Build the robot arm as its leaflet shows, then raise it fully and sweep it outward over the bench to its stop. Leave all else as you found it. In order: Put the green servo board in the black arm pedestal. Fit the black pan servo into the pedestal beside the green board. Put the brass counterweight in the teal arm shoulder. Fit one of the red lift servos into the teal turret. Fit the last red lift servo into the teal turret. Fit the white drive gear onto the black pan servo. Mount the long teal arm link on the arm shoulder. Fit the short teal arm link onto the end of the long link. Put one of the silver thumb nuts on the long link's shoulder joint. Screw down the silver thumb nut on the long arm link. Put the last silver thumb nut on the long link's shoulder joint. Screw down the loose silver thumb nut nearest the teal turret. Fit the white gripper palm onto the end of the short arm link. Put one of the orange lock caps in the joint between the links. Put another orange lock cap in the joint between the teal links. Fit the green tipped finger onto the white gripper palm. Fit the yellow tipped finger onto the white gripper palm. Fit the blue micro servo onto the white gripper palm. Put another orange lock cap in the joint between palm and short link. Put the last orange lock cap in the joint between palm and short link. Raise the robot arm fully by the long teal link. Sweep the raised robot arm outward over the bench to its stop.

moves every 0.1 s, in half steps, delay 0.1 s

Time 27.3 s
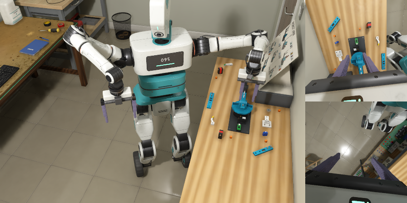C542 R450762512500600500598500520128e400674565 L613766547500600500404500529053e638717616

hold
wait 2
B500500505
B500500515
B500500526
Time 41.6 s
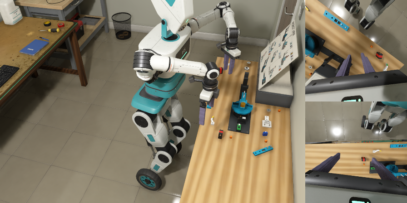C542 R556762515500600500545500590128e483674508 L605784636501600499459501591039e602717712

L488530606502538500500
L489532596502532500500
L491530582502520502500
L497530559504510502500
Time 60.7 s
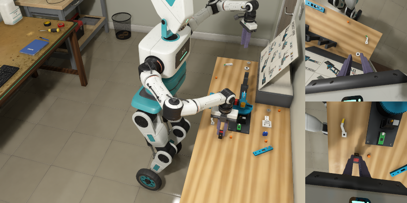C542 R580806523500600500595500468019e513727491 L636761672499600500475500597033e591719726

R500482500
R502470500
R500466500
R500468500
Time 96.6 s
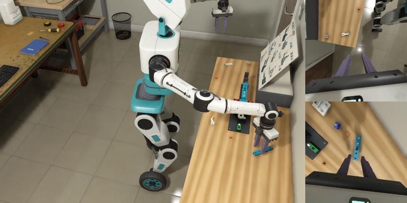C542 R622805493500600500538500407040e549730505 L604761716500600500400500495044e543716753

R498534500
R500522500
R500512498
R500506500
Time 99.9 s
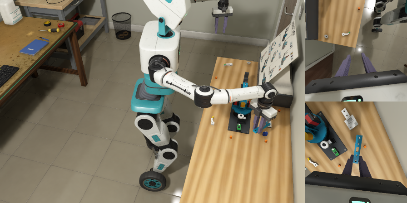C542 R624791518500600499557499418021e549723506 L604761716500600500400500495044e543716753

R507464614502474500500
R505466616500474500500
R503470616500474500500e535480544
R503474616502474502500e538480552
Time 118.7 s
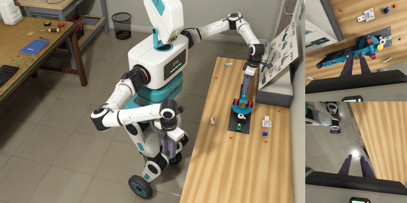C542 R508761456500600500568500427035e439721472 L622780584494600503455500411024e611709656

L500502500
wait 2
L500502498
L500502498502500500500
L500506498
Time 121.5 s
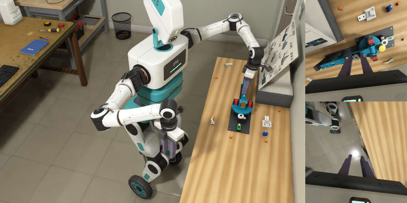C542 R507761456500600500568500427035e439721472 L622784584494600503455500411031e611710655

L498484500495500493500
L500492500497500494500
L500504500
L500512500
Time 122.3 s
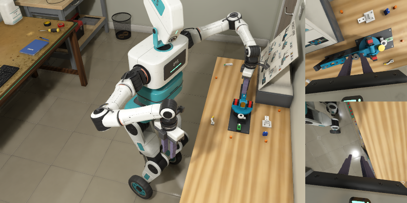C542 R507761456500600500568500427035e439721472 L621783584500600500455500411031e611710658

hold
L500500500500500500469
hold
hold
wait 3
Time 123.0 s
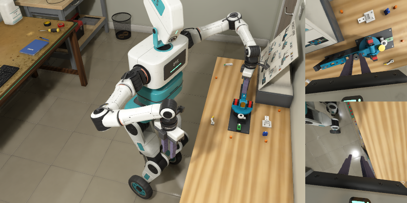C542 R507761456500600500568500427035e439721472 L622783584500600500455500411024e611710658

L500500498500516500500
L500500498500546500500
L500500498500576500500e500500500
L500500500500596500500
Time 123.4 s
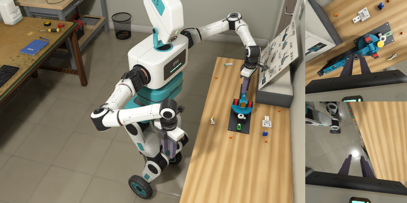C542 R508761456500600500568500427035e439721472 L621783584500600500435500424023e611711658

L500500500500608500500
L500500500500612500500
L500500500498612500500e500502502
L500500500498612500500
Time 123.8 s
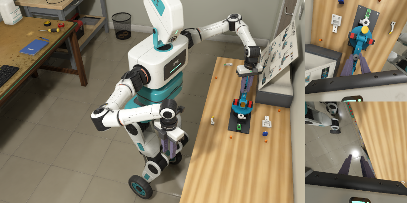C542 R507761456500600500568500427035e439721472 L621783584500600500400500495023e611712658

L500498500500614500500
L500498500500614500500
L500498500500612500500
L500498502500612500500e500500500
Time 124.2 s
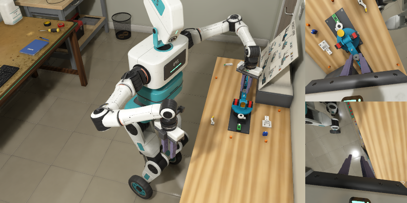C542 R508761456500600500568500427035e439721472 L621783584499600500430500572023e612714658

L500498500500612500500
L500500500500612498500
L502500500500614500500
L502498500500614500500
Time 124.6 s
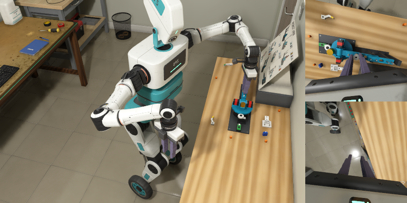C542 R508761456500600500568500427035e439721472 L621783584500600500508500600023e612715658

L502498500500612500500e500502502
L502498500498612500500
L500498498498600500500
L500498498500578500500
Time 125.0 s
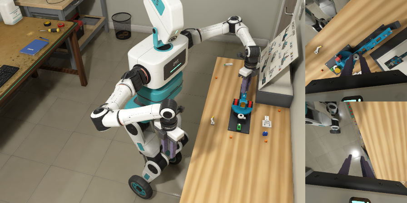C542 R507761456500600500568500427035e439721472 L621783584500600500580500560023e612716659

L500498498500550500500
hold
hold
hold
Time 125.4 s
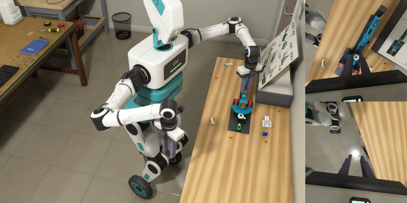C542 R508761456500600500568500427035e439721472 L621783584500600501594500534023e612717658

L500498498498500498515
L500498498498500498508
L500498498500500500500
hold
hold
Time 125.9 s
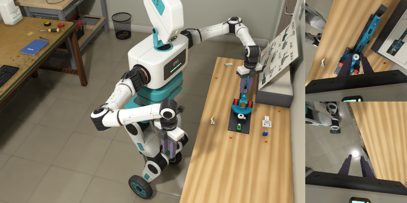C542 R507761456500600500568500427035e439721472 L621783584500600500594500534032e612717658

L500502502
L500498502e498492502
L500492500
L500490500500484500500
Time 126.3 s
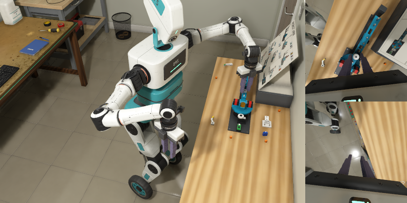C542 R508761456500600500568500427035e439721472 L621783584500600500594500534031e612717658

L500496500500456500500
L500500500500428500500
L500500500500406500500
L500500500500396500500e498490500
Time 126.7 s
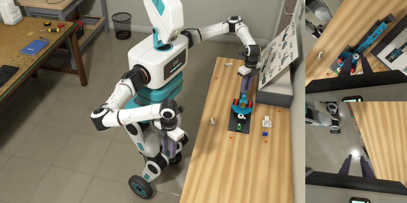C542 R507761456500600500568500427035e439721472 L621782584500600500579500561031e612716658

L500500500500394500500
L500500502500392500500
L500500500500392500500
L500500500500392500500e498490500
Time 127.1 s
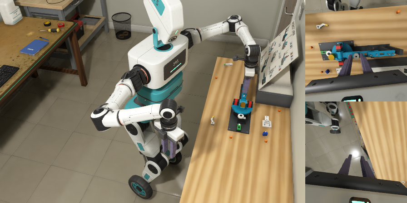C542 R507761456500600500568500427035e439721472 L621782584500600500512500599031e612715658

L500500500500392500500
L500500500500392500500
L500502500500392500500
L500502500500392500500e498490500
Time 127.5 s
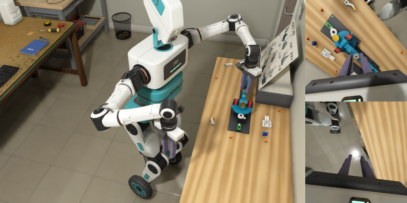C542 R507761456500600500568500427035e439721472 L621782584500600500435500576031e611713658

L500500498500392500500
L500498498500392500500
L500500500500392500500
L500500500500392498500e496490504
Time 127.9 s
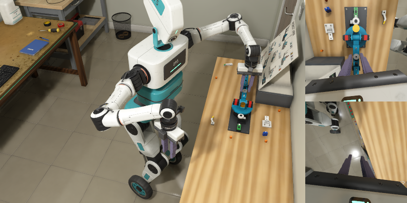C542 R507761456500600500568500427035e439721472 L621782584500600500400499505031e611712658

L500500500500392498500
L500498500500394500500
L500498500500392500500e498492500
L500500502500392500500
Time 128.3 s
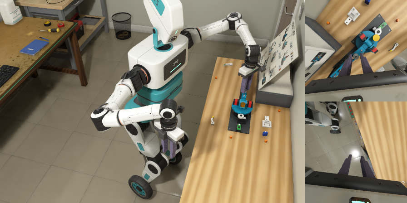C542 R507761456500600500568500427035e439721472 L621782584500600500428500431031e611710658

L498500500500392500500e496488500
L500500500500392500500
L500500500500392500500
L500500502500392500500
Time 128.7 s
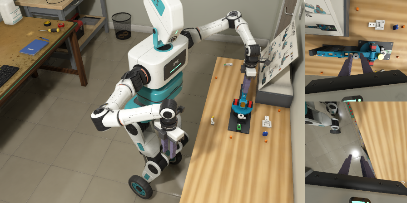C542 R507761456500600500568500427035e439721472 L621782584500600500502500400031e610708658

L500500502500392500500e496486500
L500500500500392500500
L500500498500392500500
L500500498500406500500
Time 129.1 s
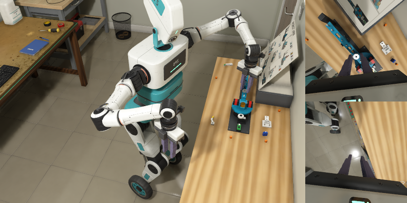C542 R508761456500600500568500427035e439721472 L621782584500600500574500433031e609706658

L500500500500426500500
L500504500500454500500
L498510500500480500500
L498510500e500496498
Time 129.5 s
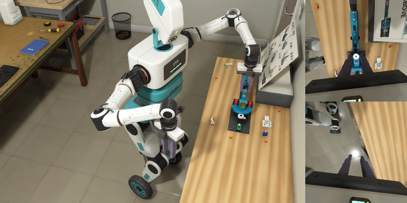C542 R507761456500600500568500427035e439721472 L621782584500600500599500483031e609705658

L500506502
hold
L500500500
hold
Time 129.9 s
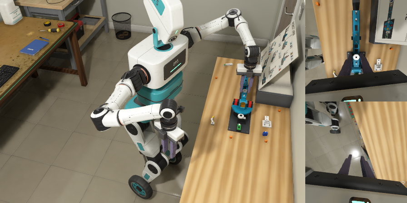C542 R507761456500600500568500427035e439721472 L621784584500600500599500485031e609705658

L500500500500500500469
L500500500
hold
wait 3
L500500500500516500500
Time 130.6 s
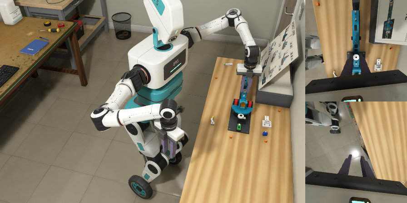C542 R507761456500600500568500427035e439721472 L621784584500600500599500485022e609705658

L500500500500546500500
L500500498500574500500
L500500498500594500500
L500500498500604500500e502506500
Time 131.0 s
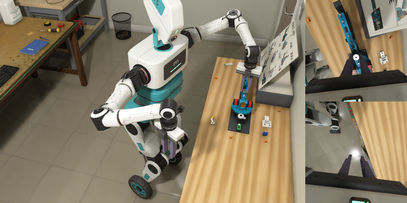C542 R508761456500600500568500427035e439721472 L621784584500600500585500447022e610706658

L500500500500608500500
L500500500500610500500
L500500500500610500500
L500500500500610500500e500504502
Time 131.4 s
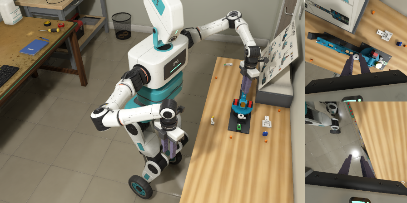C542 R508761456500600500568500427035e439721472 L621784584500600500519500402022e610708658

L500500500500610500500
L502500500500608500500
L500500500498608500500
L500500500498610500500
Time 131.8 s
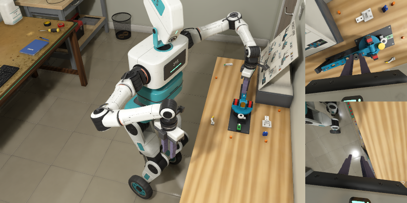C542 R507761456500600500568500427035e439721472 L621784584500600500441500420022e611710658

L500500500500610500500e500504504
L500500500500610500500
L502502500500610500500
L502502500500610500500e500504504
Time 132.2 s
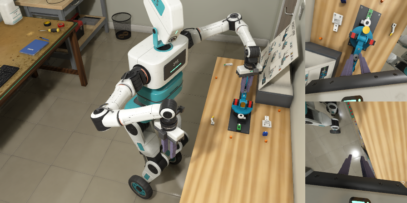C542 R507761456500600500568500427035e439721472 L621784584500600500401500490022e611712658

L502502500500610500500
L502502500500608500500
L502500500500608500500
L502502500500610500500e500504504
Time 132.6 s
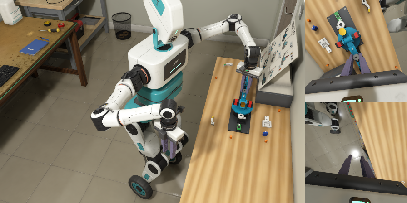C542 R507761456500600500568500427035e439721472 L621784584500600500425500566022e611713658

L502502500500610500500
L502502500500610500500
L500502500500610500500
L500502500500610500500e500504502
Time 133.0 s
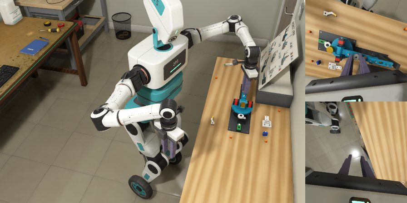C542 R507761456500600500568500427035e439721472 L621784584500600501499499600022e612715658

L500502500500608500500
L500502500500608500500
L502502500500610500500e500502502
L502502500500598500500
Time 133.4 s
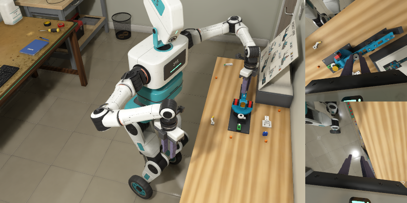C542 R507761456500600500568500427035e439721472 L621784584500600500572500569022e612716658

L502502500500576500500
L502500500500548500500
L502500498500520500500
hold
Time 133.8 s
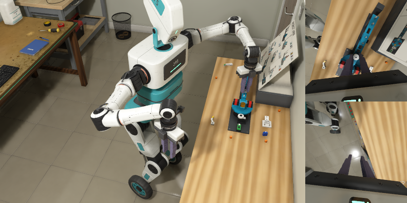C542 R507761456500600500568500427035e439721472 L621784584500600500596500526022e612717659

hold
L500500500500500500515
L500500500500500500509
hold
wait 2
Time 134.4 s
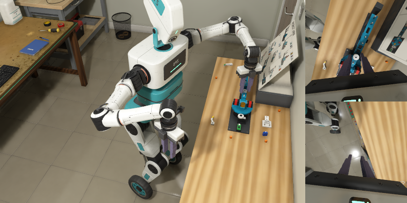C542 R507761456500600500568500427035e439721472 L621784584500600500597500526037e612717659

hold
hold
L500494498
L500488498500494500500
L500490500500468500500
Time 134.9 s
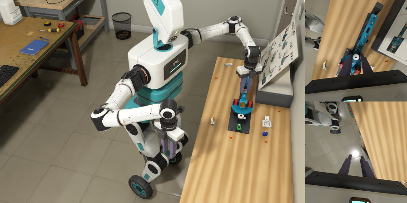C542 R507761456500600500568500427035e439721472 L621783584500600500597500526031e612717658

L500496500500440500500
L500500500500416500500e498492502
L500500500500400500500
L500500500500392500500
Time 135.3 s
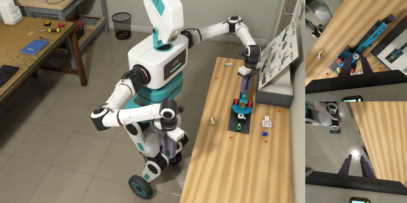C542 R508761456500600500568500427035e439721472 L621782584500600500578500562031e612715658

L500500500500390500500
L500500500500390500500e498490500
L500500500500390500500
L500498500500390500500
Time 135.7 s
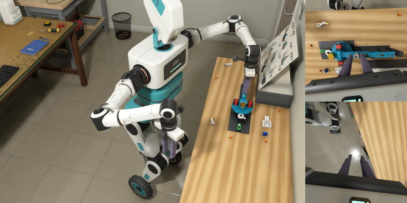C542 R508761456500600500568500427035e439721472 L621782584500600500507500600031e612714658

L500500500500392500500
L500500500500392500500e498490500
L500500500500390500500
L500500500500390500500
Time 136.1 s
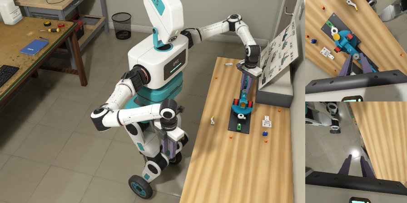C542 R508761456500600500568500427035e439721472 L621782584500600500432499573031e611713658

L498502500500390500500e498492500
L500500500500390500500
L500498498500392498500
L500500500500392498500e496488502
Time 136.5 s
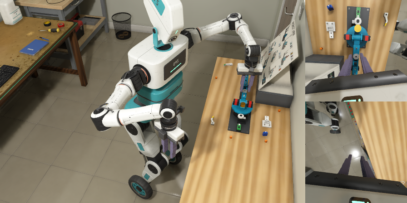C542 R507761456500600500568500427035e439721472 L621782584499600500400499498031e611711658

L500500500500390500500
L500500500500390500500
L500500500500390500500
L500500500500390500500e496488502
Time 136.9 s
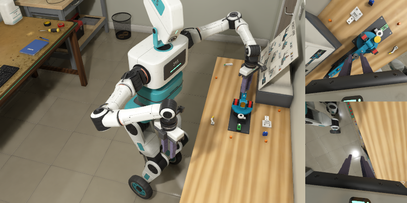C542 R507761456500600500568500427035e439721472 L621782584500600500434500425031e611709658

L500500502500392500500
L500500500500392500500
L502500500500390500500
L502500500500390500500e496486498
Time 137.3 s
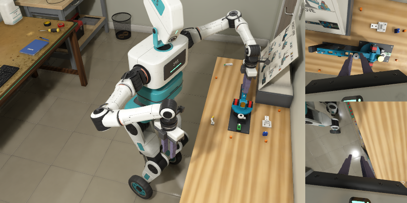C542 R507761456500600500568500427035e439721472 L621782584500600500510500401031e610707658

L500500500500390500500
L498500500500390500500
L498500500500396500500
L500500500500414500500
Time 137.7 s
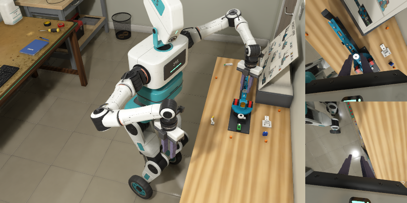C542 R507761456500600500568500427035e439721472 L621782584500600500581500441031e609705658

L500502500502438500500
L500508500502466500500
L500512500
L500510500
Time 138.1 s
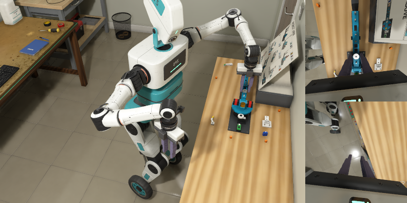C542 R507761456500600500568500427035e439721472 L621783584500600500599500485031e609704657

hold
hold
L500500500
L500500500498500500469
hold
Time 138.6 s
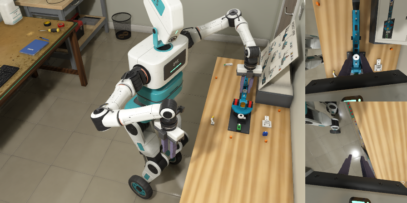C542 R507761456500600500568500427035e439721472 L621784584500600500599500485031e609705657

hold
L500500500
hold
hold
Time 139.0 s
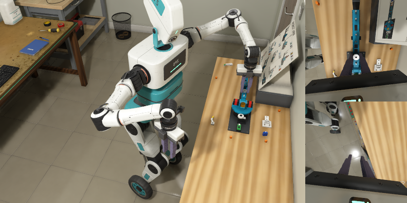C542 R507761456500600500568500427035e439721472 L621784584500600500599500486024e609705658

L500500500500506500500e498492496
L500500500500530500500
L500500500500558500500
L500500500500584500500
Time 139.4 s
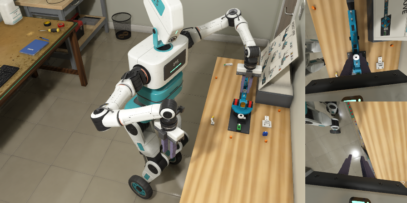C542 R507761456500600500568500427035e439721472 L621784584500600500595500470024e609704658

L500498500500602500500
L500498500500608500500
L500498500500610500500e502504500
L500498500500610500500
